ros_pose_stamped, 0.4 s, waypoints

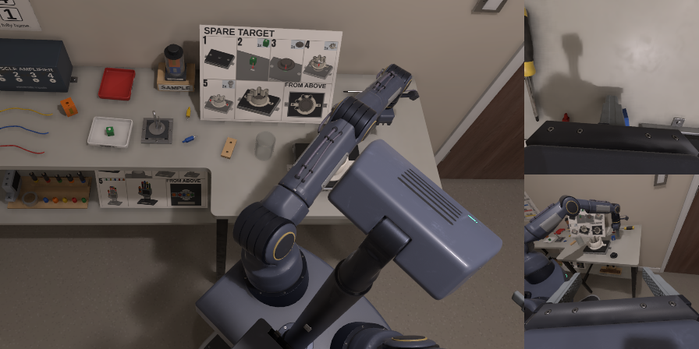R 356 -297 342, 36 81 -46, 88 -45 -11, 110. L 679 266 28, 0 0 -100, -68 -74 0, 0. Base. Camera -274 3 1236, 40 28 -87, 69 -72 9
right_pose: {position: {x: 0.3563, y: -0.2968, z: 0.3424}, orientation: {x: -0.743, y: -0.421, z: -0.419, w: 0.309}}
right_gripper: {position: 0.1100}
left_pose: {position: {x: 0.6792, y: 0.2660, z: 0.0278}, orientation: {x: 0.932, y: -0.364, z: -0.001, w: 0.001}}
left_gripper: {position: 0.0000}
base: {forward: 0.0000, left: 0.0000, turn_left: 0.000}

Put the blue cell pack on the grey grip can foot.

right_pose: {position: {x: 0.3560, y: -0.2970, z: 0.3424}, orientation: {x: -0.743, y: -0.421, z: -0.419, w: 0.309}}
left_pose: {position: {x: 0.6547, y: 0.2672, z: 0.0700}, orientation: {x: 0.960, y: -0.279, z: -0.002, w: 0.000}}
left_gripper: {position: 0.0400}
